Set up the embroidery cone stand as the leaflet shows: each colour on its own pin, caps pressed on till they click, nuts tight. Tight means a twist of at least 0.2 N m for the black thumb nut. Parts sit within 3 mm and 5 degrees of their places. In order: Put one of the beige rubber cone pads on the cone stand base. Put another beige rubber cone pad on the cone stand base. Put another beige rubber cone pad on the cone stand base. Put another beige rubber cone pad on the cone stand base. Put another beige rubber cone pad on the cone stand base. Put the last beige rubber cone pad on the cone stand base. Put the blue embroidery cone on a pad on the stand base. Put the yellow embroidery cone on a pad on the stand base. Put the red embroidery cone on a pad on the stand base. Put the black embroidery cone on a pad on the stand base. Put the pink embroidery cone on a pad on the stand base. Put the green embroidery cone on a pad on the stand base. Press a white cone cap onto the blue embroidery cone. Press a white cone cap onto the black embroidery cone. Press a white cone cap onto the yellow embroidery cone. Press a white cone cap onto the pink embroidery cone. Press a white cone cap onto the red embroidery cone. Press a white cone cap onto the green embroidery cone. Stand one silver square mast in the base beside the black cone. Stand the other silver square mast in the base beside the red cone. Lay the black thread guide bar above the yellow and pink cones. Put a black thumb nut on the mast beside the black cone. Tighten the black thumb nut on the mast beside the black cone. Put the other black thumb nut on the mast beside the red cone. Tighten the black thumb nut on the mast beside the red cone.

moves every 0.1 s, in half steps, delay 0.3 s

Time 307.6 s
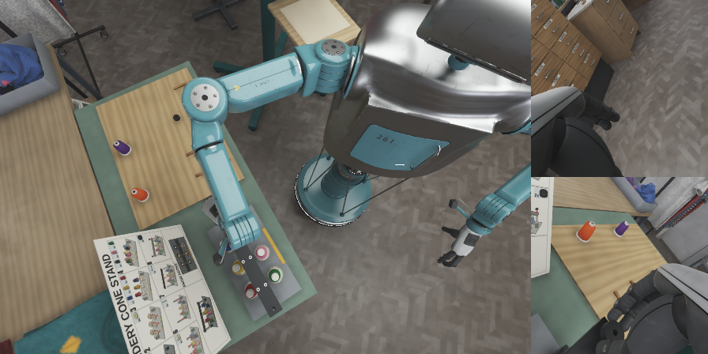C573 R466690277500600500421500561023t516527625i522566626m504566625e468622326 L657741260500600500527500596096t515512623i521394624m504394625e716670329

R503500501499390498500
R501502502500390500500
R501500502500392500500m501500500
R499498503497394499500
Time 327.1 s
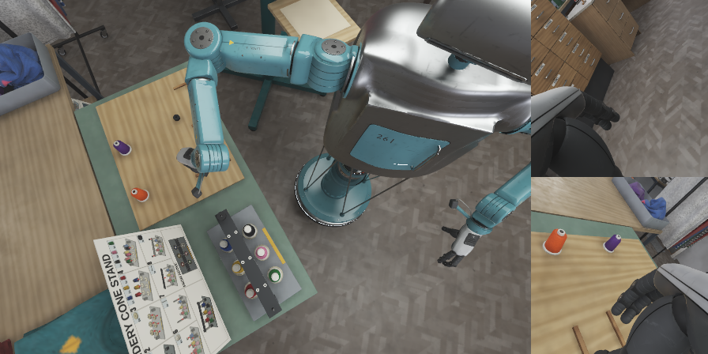C573 R443690316500600500416500554044t515517624i521576625m504576625e464630374 L657741260500600500527500596096t515512623i521394624m504394625e716670329

R445532594501506502500
R443530595501506502500e533512555
R441532596500506500500e532514549
R444534592500506500500
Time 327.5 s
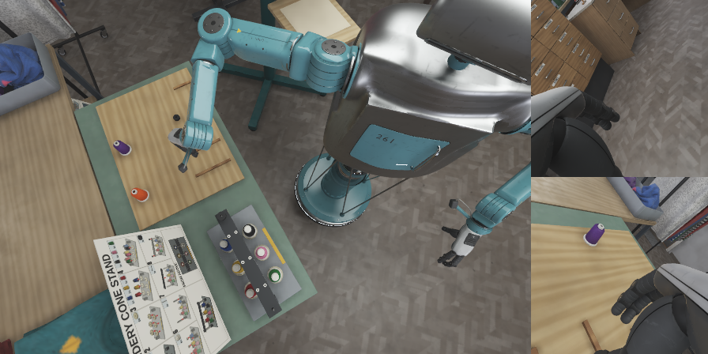C573 R431698336500600500419500559044t515517624i521576625m504576625e470634390 L657741260500600500527500596096t515512623i521394624m504394625e716670329

R446534591501506502500
R446532591501506502500
R446532591498506501500
R448532590498506501500
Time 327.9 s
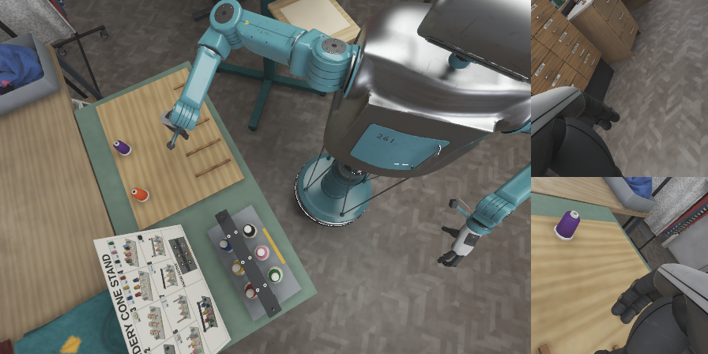C573 R419705356501600500422501562044t515517624i521576625m504576625e476636400 L657741260500600500527500596096t515512623i521394624m504394625e716669329

R453530582501506502500e507510506
R464522562501504502500
R476514539
R488506518
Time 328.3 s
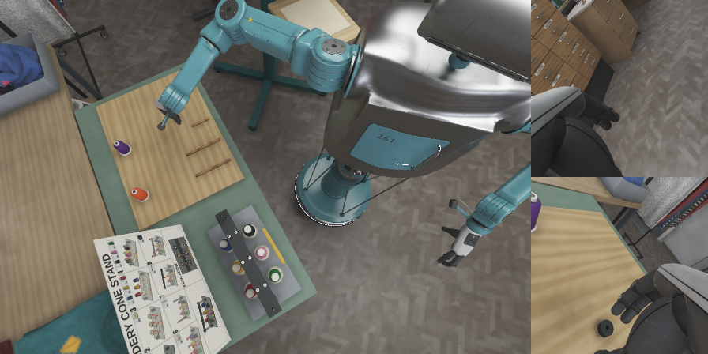C573 R408712375501600500424501565044t515517624i521576625m504576625e479637404 L657741260500600500527500596096t515512623i521394624m504394625e716670329

hold
hold
hold
hold
